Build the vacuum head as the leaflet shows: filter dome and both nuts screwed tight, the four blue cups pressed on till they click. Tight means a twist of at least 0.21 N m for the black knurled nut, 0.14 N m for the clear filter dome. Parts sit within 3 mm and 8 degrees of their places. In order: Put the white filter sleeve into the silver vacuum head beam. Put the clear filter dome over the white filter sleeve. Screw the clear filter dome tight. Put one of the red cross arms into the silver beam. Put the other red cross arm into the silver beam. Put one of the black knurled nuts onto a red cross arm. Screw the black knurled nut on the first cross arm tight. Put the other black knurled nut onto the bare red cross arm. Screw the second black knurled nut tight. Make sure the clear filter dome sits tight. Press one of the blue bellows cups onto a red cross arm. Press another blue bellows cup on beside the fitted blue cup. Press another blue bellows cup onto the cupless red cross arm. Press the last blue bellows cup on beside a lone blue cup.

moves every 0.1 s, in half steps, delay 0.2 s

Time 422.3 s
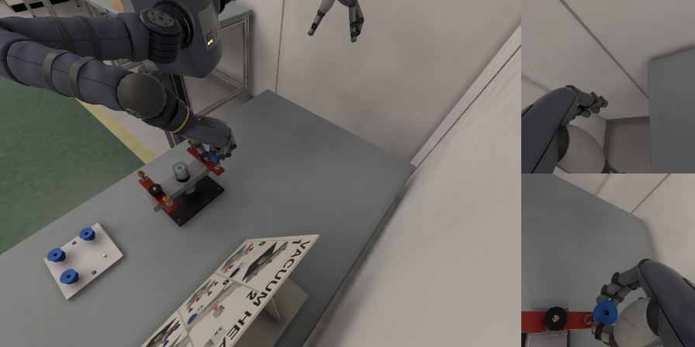C552 R477609348500600500594500535019t516527624i524561625m507561625r490543556l478542551e381552361 L553569429500600500403500523096t515512623i521394624m504394625r487393622l472396602e536540513

R500512500
R498514500
hold
R498516500t502528490
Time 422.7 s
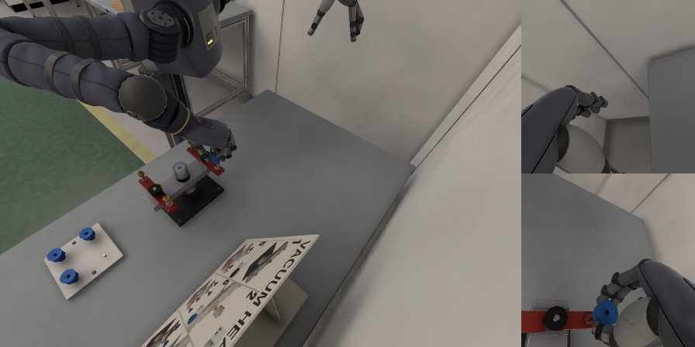C552 R477609349500600500594500535019t516527624i524561625m507561625r490543556l478542551e381552361 L553568429500600500403500523096t515512623i521394624m504394625r487393622l472396602e536540513

R498518498502500502500
Ri497487495m499487494
R498518498
hold
R500518498502500504500
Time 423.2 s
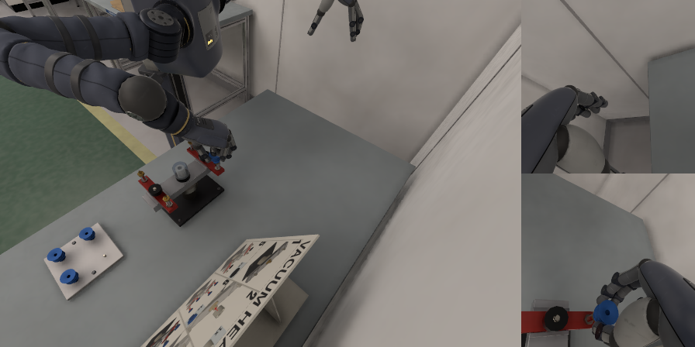C552 R477609349501600500594500534019t515527624i524561625m506561625r490543556l478542551e381552361 L553568429500600500403500523096t515512623i521394624m504394625r487393622l472396602e536540513

R500502496500500500500
R500502496
hold
hold
hold
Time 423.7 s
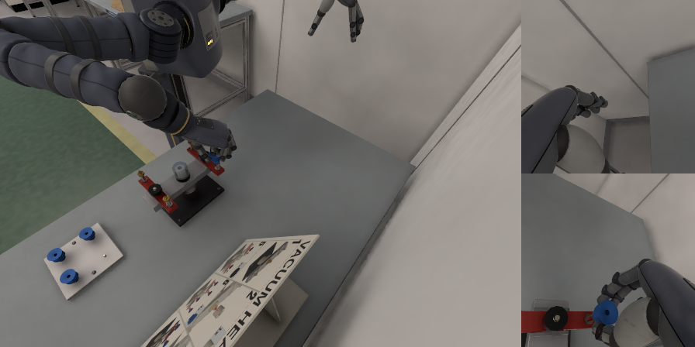C552 R477609349500600500594500535019t515527624i524561625m506561625r490543556l478542551e381553361 L553569429500600500403500523096t515512623i521394624m504394625r487393622l472396602e536540513

hold
R500502496
R500500496
R500498496
R500498498
R500496498
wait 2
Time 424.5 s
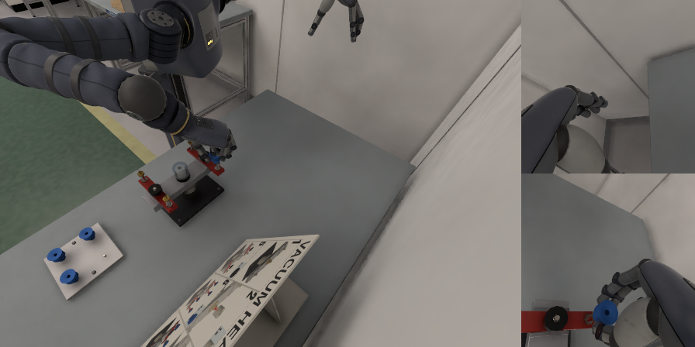C552 R477609349500600500594500535019t515527624i524562625m506561625r490543556l478542551e381552361 L553568429500600500403500523096t515512623i521394624m504394625r487393622l472396602e536540513

hold
hold
hold
R500500500500500500500
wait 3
Rt501517495i499491497m500491496
Rt500503500i500498500m500498500
Rt500499500i500501500m500501500
Rt500498500i499503500m500503500
Rt500497499i499504499m500504499
Rt500495500i500507500m500508500r500499501l500499501
Rt500489500i500514500m500514500r500499502l500500503
Rt500492500i500511500m500511500r500498506l500499504
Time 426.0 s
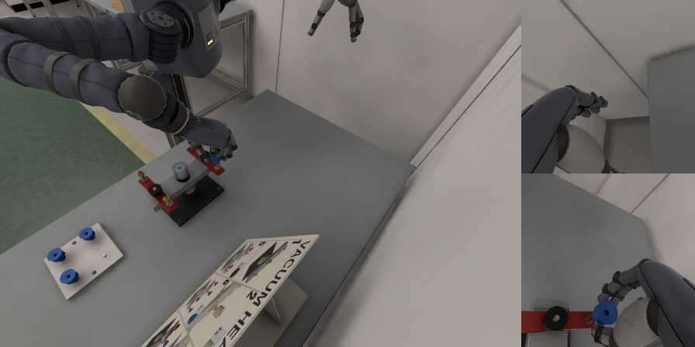C552 R477609348500600500594500535027t515524624i523565625m506565625r490543556l478542551e381552361 L553569429500600500403500523096t515512623i521394624m504394625r487393622l472396602e536540513

Rt500496500i500507500r500499504l501499503
Rr500499507l501498505
Rr500499505l501498503
Rl501499503
